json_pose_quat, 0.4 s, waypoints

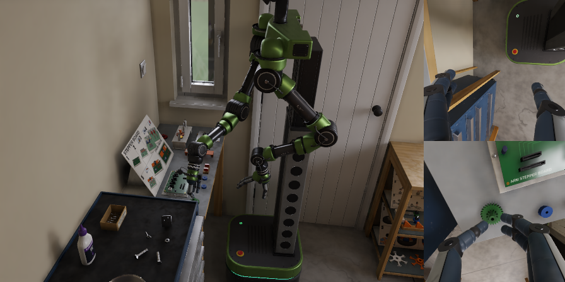R 409 306 863, -1 -6 -100, -25 -97 6, 21, tips 0 -19 145, 12 19 147, -12 19 146. L 114 202 813, 38 -11 -92, -92 8 -39, 126, tips 0 75 145, 12 -74 147, -12 -74 147. Base. Camera 201 1791 2083, 7 -85 -52, -100 -8 0
{"right": {"position": [0.409, 0.306, 0.863], "rotation": [0.032, 0.991, -0.126, -0.003], "gripper": 0.021, "thumb": [0.000, -0.019, 0.145], "index": [0.012, 0.019, 0.147], "middle": [-0.012, 0.019, 0.146]}, "left": {"position": [0.114, 0.202, 0.813], "rotation": [0.108, -0.655, 0.728, -0.170], "gripper": 0.126, "thumb": [0.000, 0.075, 0.145], "index": [0.012, -0.074, 0.147], "middle": [-0.012, -0.074, 0.147]}, "base": [0.000, 0.000, 0.000]}

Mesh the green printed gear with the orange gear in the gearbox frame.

{"right": {"position": [0.410, 0.311, 0.836], "rotation": [0.030, 0.991, -0.127, -0.002], "thumb": [0.000, -0.020, 0.145], "index": [0.012, 0.019, 0.146]}, "left": {"position": [0.114, 0.203, 0.813]}}
